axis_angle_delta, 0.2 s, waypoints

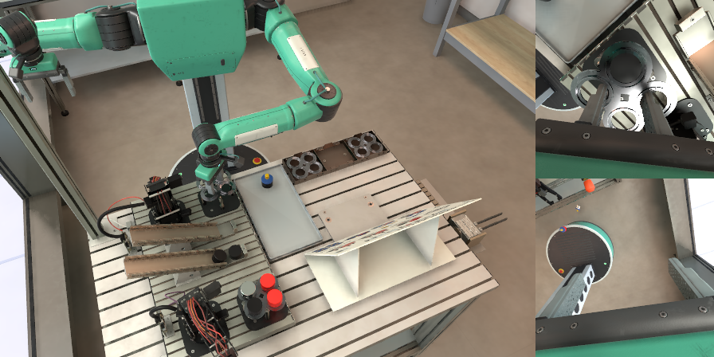R 295 -449 1169, -1 -1 -100, 0 -100 1, 110. L 533 -26 915, -2 0 -100, 78 -62 -2, 45. Base. Camera 1331 -14 1926, -61 12 -78, 21 98 -1

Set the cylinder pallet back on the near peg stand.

right position: 0.0 -0.1 0.0; rotation: 0.64 -0.77 0.01 0.7
left position: -0.1 0.0 -0.5; rotation: -0.17 -0.25 0.95 0.4; gripper: 3.5
base: 0.0 0.0 0.0
